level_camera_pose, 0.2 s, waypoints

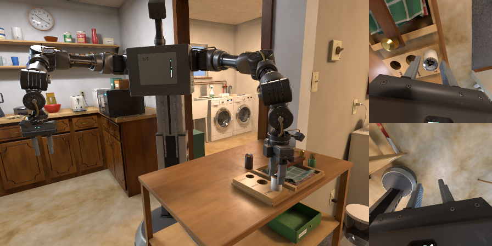R -585 268 795, 0 100 0, -94 0 -35, 38. L 299 339 641, 0 100 0, 6 0 -100, 48. Base. Camera 1273, -1 21 98, 100 4 0
R354567449500600500406500465038 L575585410500600500506500400048 B500500500

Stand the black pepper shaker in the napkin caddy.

L574575414500600500506500400048
